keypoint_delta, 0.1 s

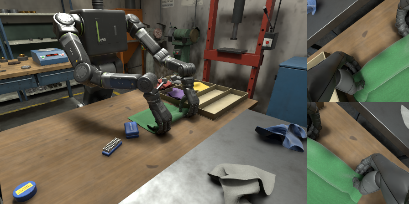R 26 447 707, -18 93 31, 75 33 -57, 10, tips 17 39 120, 21 62 124, 4 66 124, -13 66 122, -28 68 110. L 154 450 837, -32 93 17, -59 -33 74, 28, tips 15 -26 124, 21 -69 125, 4 -69 125, -13 -68 121, -27 -70 110. Base. Camera 1272, -1 42 91, 100 2 0

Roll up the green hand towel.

R502502498501499500486493512t501516493i500489496m500493498r500496500l500496500 L501502498501498498490494513t500496500i500507500m500507500r500505500l500505500
